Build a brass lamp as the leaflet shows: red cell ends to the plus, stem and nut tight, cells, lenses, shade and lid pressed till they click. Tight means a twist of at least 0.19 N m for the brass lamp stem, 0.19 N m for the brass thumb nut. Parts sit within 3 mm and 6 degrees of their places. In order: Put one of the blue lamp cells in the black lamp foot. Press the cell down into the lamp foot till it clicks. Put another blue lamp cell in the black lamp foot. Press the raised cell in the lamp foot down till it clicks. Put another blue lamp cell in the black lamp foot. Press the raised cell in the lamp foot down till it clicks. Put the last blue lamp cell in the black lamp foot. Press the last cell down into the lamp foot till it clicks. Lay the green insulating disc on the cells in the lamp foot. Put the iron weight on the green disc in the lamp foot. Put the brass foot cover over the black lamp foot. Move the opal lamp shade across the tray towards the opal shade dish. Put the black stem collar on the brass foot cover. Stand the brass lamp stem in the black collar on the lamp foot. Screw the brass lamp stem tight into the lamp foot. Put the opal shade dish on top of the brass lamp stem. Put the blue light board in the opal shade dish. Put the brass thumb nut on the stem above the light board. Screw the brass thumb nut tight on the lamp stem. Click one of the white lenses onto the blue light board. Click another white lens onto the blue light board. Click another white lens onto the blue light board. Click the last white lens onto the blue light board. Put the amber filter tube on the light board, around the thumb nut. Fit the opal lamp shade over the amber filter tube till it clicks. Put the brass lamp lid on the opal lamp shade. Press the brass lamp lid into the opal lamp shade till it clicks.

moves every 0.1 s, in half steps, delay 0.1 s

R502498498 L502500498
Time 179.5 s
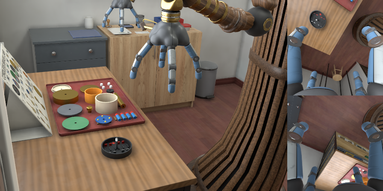C525 R473612750500600500508500400196t500390679i609500679m500609679r391500679e569544709 L525596501500600500492500600195t500610679i610500679m500390679r390500679e612559549

Li503500499r497500499
Li513500495r487500495
L504498500i523500489r477500489
Li529500483r471500483
Li522500484r478500484
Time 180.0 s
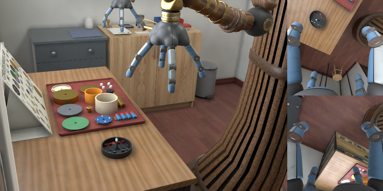C525 R473612750500600500508500400196t500390679i609500679m500609679r391500679e569544709 L525596501500600500492500600195t500610679i628500671m500390679r372500671e612559549

Li511500491r489500491
Li505500496r495500496
hold
hold
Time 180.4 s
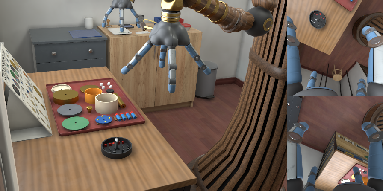C525 R473612750500600500508500400196t500390679i609500679m500609679r391500679e569544709 L525596501500600500492500600195t500610679i641500662m500390679r359500662e612559549

Li505500496r495500496
Re504496520
Re508494532 Li502500498r498500498
Re508492532
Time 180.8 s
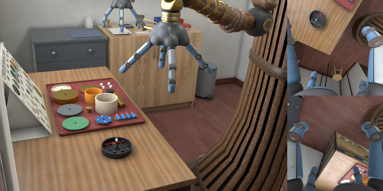C525 R473612750500600500508500400196t500390679i609500679m500609679r391500679e570544711 L525596501500600500492500600195t500610679i646500658m500390679r354500658e612559549

Re506490530
Re506490532
R502496500e504488532 L502500498
Re504488532
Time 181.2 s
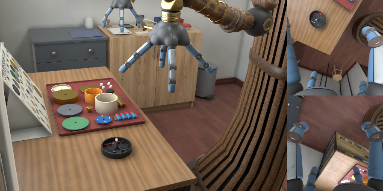C525 R473612750500600501508501400196t500390679i609500679m500609679r391500679e572542718 L525596501500600500492500600195t500610679i646500657m500390679r354500657e612559549

Re504488534
Re504486534
Re504484534
Re504482534
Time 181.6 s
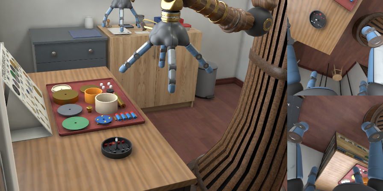C525 R473612750500600501508501400196t500390679i609500679m500609679r391500679e574540725 L525596501500600500492500600195t500610679i646500657m500390679r354500657e612559549

Re502480536
Re502478536
Re500478536
Re500476538
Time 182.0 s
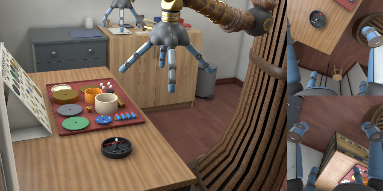C525 R473612750500600501508501400196t500390679i609500679m500609679r391500679e576537732 L525596501500600500492500600195t500610679i646500657m500390679r354500657e612559549

Re498474538
Re496472536
Re496470536
R504496500e494466538
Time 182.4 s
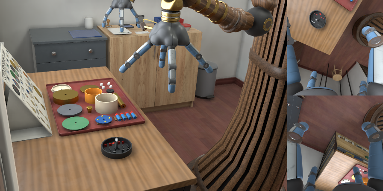C525 R473612750500600501508501400196t500390679i609500679m500609679r391500679e577532740 L525596501500600500492500600195t500610679i646500657m500390679r354500657e612559549

Re492466536
Re490464534
Re488462534
Re488460534
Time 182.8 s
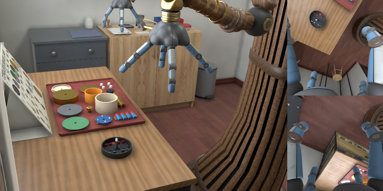C525 R473612750500600501508501400196t500390679i609500679m500609679r391500679e576525749 L525596501500600500492500600195t500610679i646500657m500390679r354500657e612559549

Re486460532
Re484458528
Re480456526
Re480454526
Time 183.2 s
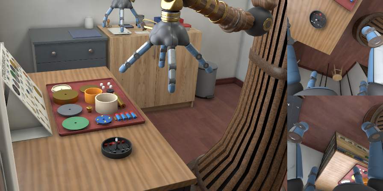C525 R473612750500600501508501400196t500390679i609500679m500609679r391500679e575516756 L525596501500600500492500600195t500610679i646500657m500390679r354500657e612559549

Re478454522
Re476454520
Re474454518
R502496500e474454514
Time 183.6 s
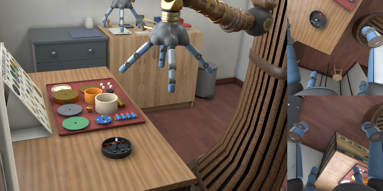C525 R473612750500600500509500400196t500390679i609500679m500609679r391500679e571506762 L525596501500600500492500600195t500610679i646500657m500390679r354500657e612559549

Re472452512
Re470452508
Re468456504
Re468454502
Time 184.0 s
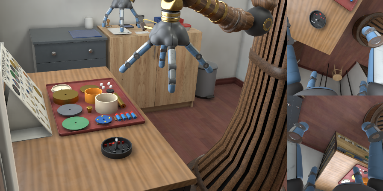C525 R473612750500600500508500400196t500390679i609500679m500609679r391500679e566496766 L525596501500600500492500600195t500610679i646500657m500390679r354500657e612559549

Re466454500
R504494498e466456498 Lt500497500m500502500
R520484496e492462510 Lt500492500m500508500
R540470492 Lt500488500m500512500
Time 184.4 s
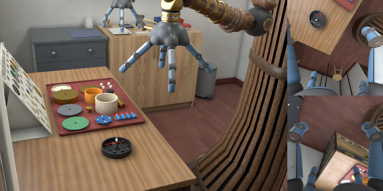C525 R473612750500600500509500400196t500390679i609500679m500609679r391500679e560485767 L525596501500600500492500600195t500607679i646500657m500392679r354500657e612559549

R566456490 Lt500490500m500511500
R584444488e556456546 Lt500493500m500511500
R596436486e564444548 Lt500495500m500511500
R600432484e568444544 Lt500495500m500511500
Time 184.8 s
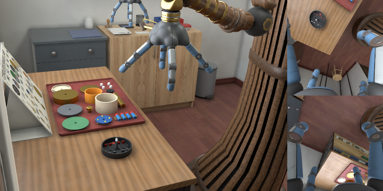C525 R488601749499600500508501400196t500390679i609500679m500609679r391500679e570475776 L525596501500600500492500600168t500595679i646500657m500407679r354500657e612559549

R602432484e574446540 Lt500494500m500511500
R600432484e572444534 Lt500493500m500511500
R602434484e570444528 Lt500492500m500511500
R602434484 Lt500492500m500512500
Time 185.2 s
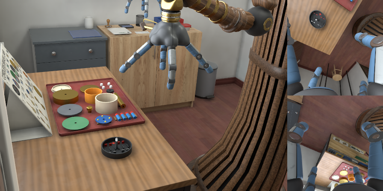C525 R510587746499600501509501400196t500390679i609500679m500609679r391500679e587462786 L525596501500600500492500600146t500586679i646500657m500421679r354500657e612558549

R596436486e568444518 Lt500492500m500512500
R586442488e552432510 Lt500492500m500512500e496502498
R586442486e550432506 Lt500492500m500512500
R592436486 Lt500492500m500512500
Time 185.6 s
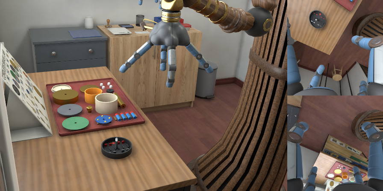C525 R531573743499600500509501400196t500390679i609500679m500609679r391500679e603448790 L525596501500600500492500600121t500576679i646500657m500435679r354500657e611559549

R598434486 Lt500491500m500512500
R600434484 Lt500489500m500513500
R590440486 Lt500488500m500513500
R574452488 Lt500488500m500513500
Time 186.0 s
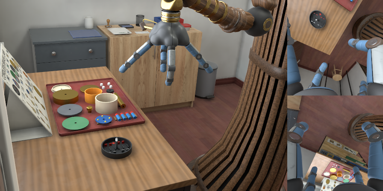C525 R552559740499600500508500400196t500390679i609500679m500609679r391500679e622433791 L525596501500600500492500600093t500563679i646500657m500451679r354500657e611559549

R550468492e538462490 Lt500487500m500506500
R520484496 Lt500487500m500505500
R502496498 Lt500487500
Lt500498499m500505499
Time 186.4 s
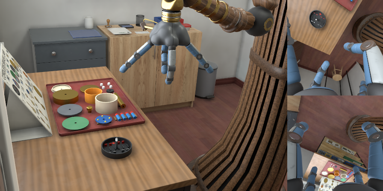C525 R561554739500600500509500400196t500390679i609500679m500609679r391500679e632425789 L525596501500600500492500600067t500547679i646500657m500460679r354500657e611558549

Lt500492497i496500504m500514495r504500504
Lt500495500i499500500m500500499r500500499
Lt500493499i498500502m500505498r502500502
R508496496 L506498496t500502501i502500498m500493502r498500498
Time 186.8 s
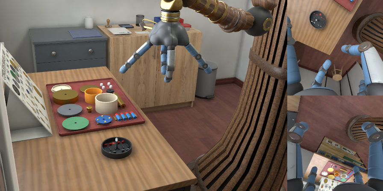C525 R560554739500600500509500400196t500390679i609500679m500609679r391500679e632425789 L525596501500600500492500600052t500538678i644500659m500467677r356500659e611559549

R508494496 L508498496t500500501m500495502
L506500496
Lt500499500i504500496r496500497
Li505500496
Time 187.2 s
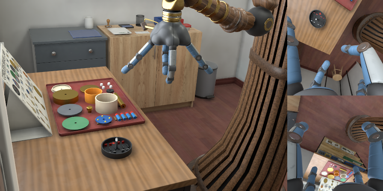C525 R561553739500600500509500400196t500390679i609500679m500609679r391500679e632425788 L526596501500600500492500600056t500538679i642500661m500462679r358500661e612559549

Lr497500497
Li503500497
L500498498i500500499
L498496500500502502500
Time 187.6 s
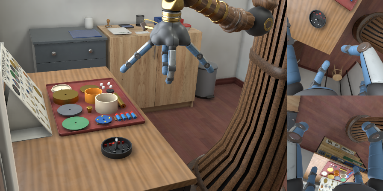C525 R561553739500600500509500400196t500390679i609500679m500609679r391500679e632425788 L526596501500600500492500600057t500538679i646500657m500462679r354500657e612559549

L494494502500504502500
L488490504502504504500i501500500
L484488506502506504500
L482486508502508506500
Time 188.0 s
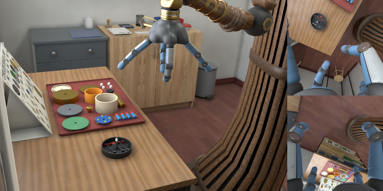C525 R561553739500600500509500400196t500390679i609500679m500609679r391500679e632425788 L523594502498600501494499600057t500538679i647500657m500462679r354500657e611558549

L478482510502508506500e494498490
L476478512500510508500e492496486
L474476512502512508500e490496488
L470476516502514508500e486496488
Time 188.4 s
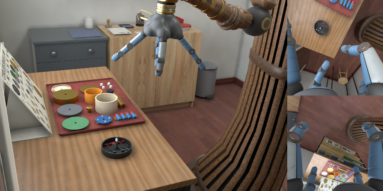C525 R561553739500600500509500400196t500390679i609500679m500609679r391500679e632425788 L518590505493600501502499600057t500538679i646500657m500462679r354500657e609558547

L468472516502514510500e486496486
L468470518502516510500e488496484
L466466520502520510500e486494482
L466464522500522512500e486494480
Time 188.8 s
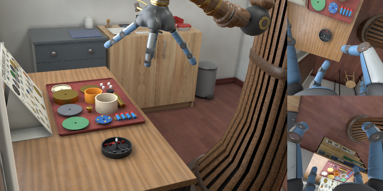C525 R561553739500600500509500400196t500390679i609500679m500609679r391500679e632425788 L510584509487599503514499599057t500538679i646500657m500462679r354500657e607557544

L464462524500524512500e486494476
L464460528500526512500e484492474
L464458532498530512500e484490472
L464456536498536512500e482488468
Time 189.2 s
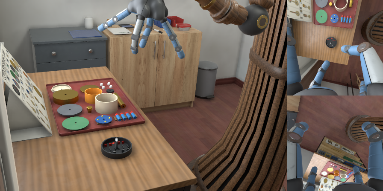C525 R561553739500600500509500400196t500390679i609500679m500609679r391500679e632425788 L501575516479598505533502594057t500538679i646500657m500462679r354500657e603556539

L464454540496540512500e482486464
L468454544496544514500e482486460
L472458546494546512500e484484458
L480460548494548510500e484482456
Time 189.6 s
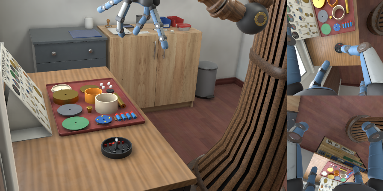C525 R561553739500600500509500400196t500390679i609500679m500609679r391500679e632425788 L492565526473596509561510579057t500538679i646500657m500462679r354500657e600553532

L486466550494552510500e486480454
L494474552492554508500e488480452
L504478550492552506500e490478450
L512484546492552504500e494476446
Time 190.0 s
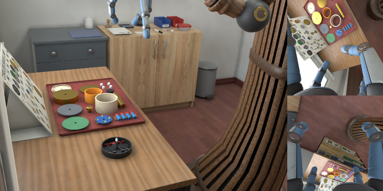C525 R561553739500600500509500400196t500390679i609500679m500609679r391500679e632425788 L489558538471595513586519548057t500538679i646500657m500462679r354500657e597549522

L518490544490554504500e494472444
L522492538488554504500e496470440
L528492532488554504500e494464436
L530492524486554504500e494460432
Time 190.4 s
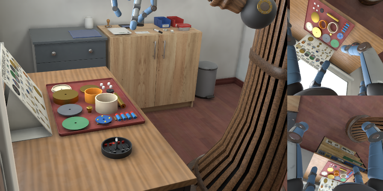C525 R561553739500600500509500400196t500390679i609500679m500609679r391500679e632425788 L493556548474596515597525507057t500538679i646500657m500462679r354500657e596543510

L530492516486550504500e494456434
L532494512488546502500e496454438
L534496508488544502500e496452440
L536500502488542500500e498452442
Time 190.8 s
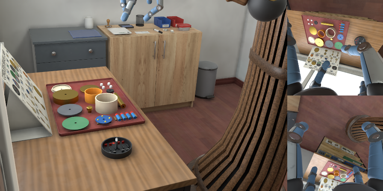C525 R561553739500600500509500400196t500390679i609500679m500609679r391500679e632425788 L500556552477596513591526468057t500538679i646500657m500462679r354500657e596534495

L538502500488540500500e498452448
L540504496488536498500e502452450
L542508494490534496500e502454454
L546510492490532496500e504454456
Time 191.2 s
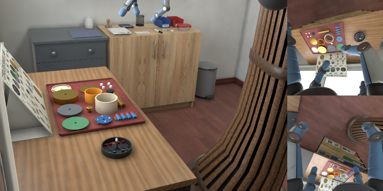C525 R561553739500600500509500400196t500390679i609500679m500609679r391500679e632425788 L508557552480598509577521440057t500538679i646500657m500462679r354500657e597523483

L548512490490532494500e506456458
L548514486492530492500e506456462
L548514486494526492500e506458466
L548514486494524492500e508460468
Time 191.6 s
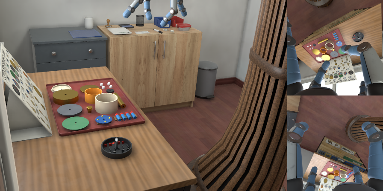C525 R561553739500600500509500400196t500390679i609500679m500609679r391500679e632425788 L518560550486599506562513422057t500538679i646500657m500462679r354500657e599514474

L548512486494522492500e508462472
L546512484494520492500e506466476
L542512484496518492500e506468478
L540510486496516492500e506470480
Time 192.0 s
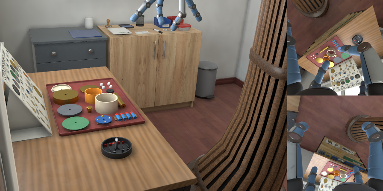C525 R561553739500600500509500400196t500390679i609500679m500609679r391500679e632425788 L529563547492600502548506413057t500538679i646500657m500462679r354500657e601505467

L538508486496514492500e504474484
L534508488498512492500e504478486
L528508490498510494500e504482488
L522504490498508496500e502484490
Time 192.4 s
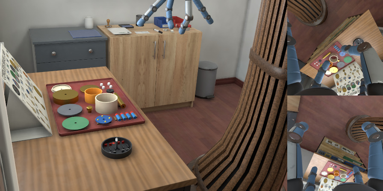C525 R561553739500600500509500400196t500390679i609500679m500609679r391500679e632425788 L536565545498600501539502408057t500538679i646500657m500462679r354500657e603499463

L520502492500506496500e502488494
L514502494e500492498
L508500496500502498500
hold
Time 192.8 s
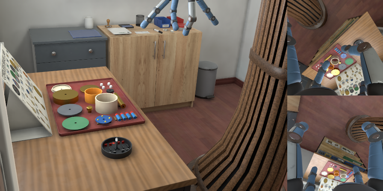C525 R561553739500600500509500400196t500390679i609500679m500609679r391500679e632425788 L539566543500600500536500407057t500538679i646500657m500462679r354500657e605497461

hold
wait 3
L502500500
L500500500
hold
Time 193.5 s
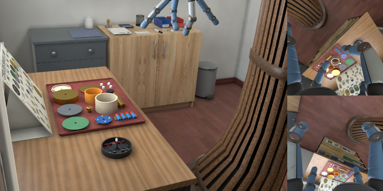C525 R561553739500600500509500400196t500390679i609500679m500609679r391500679e632425788 L539566543500600500535500406057t500538679i646500657m500462679r354500657e604496461

hold
hold
B503499500
B510495500
B521491500
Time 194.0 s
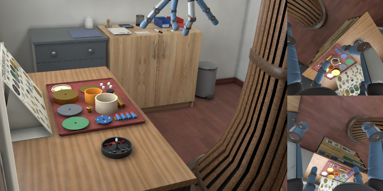C525 R561553739500600500509500400196t500390679i609500679m500609679r391500679e632425789 L539566543500600500535500406057t500538679i646500657m500462679r354500657e603496462

B530487500
B538483500
B543480500
B546479500
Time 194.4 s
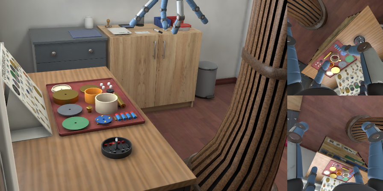C525 R549553743500600500509500400196t500390679i609500679m500609679r391500679e619425793 L527566547500600500535500406057t500538679i646500657m500462679r354500657e591496466

B547480500
R508498498 B545481500
B540483500
B533485501
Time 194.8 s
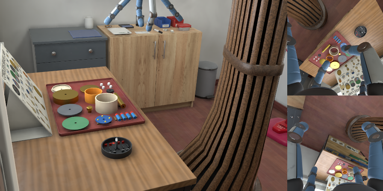C525 R526554751500600500509500400196t500390679i609500679m500609679r391500679e598425800 L504566556501600500535500406057t500538679i646500657m500462679r354500657e569496473

B525489501
L508498498 B515493500
hold
hold
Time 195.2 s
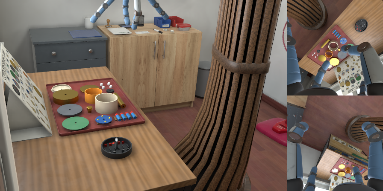C525 R514554755500600500509500400196t500390679i609500679m500609679r391500679e587424804 L493566559501600500535500406057t500538679i646500657m500462679r354500657e558496477

hold
hold
hold
hold
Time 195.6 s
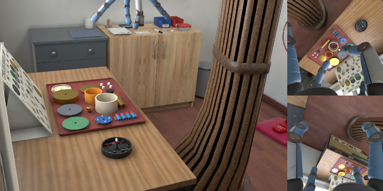C525 R516553755500600500509500400196t500390679i609500679m500609679r391500679e586425804 L494566559500600500535500406057t500538679i646500657m500462679r354500657e558496477

hold
hold
hold
hold
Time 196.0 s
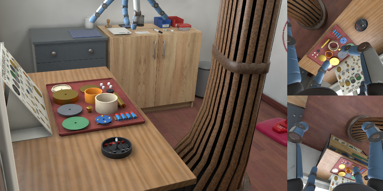C525 R514554755500600500509500400196t500390679i609500679m500609679r391500679e586425804 L493566559501600500535500406057t500538679i646500657m500462679r354500657e558497477

hold
R502504498 L502504498
R498512498e494514502 L500512500e496512502
R498520498e496522500 L500520500e496524500
